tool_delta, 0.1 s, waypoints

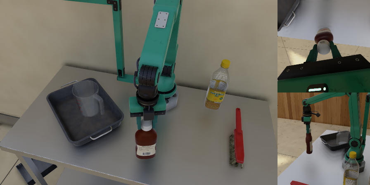R 28 626 482, 0 100 0, 99 0 10, 40. Camera 872, 0 70 72, 100 0 0

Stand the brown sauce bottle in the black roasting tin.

R501495485500500500485
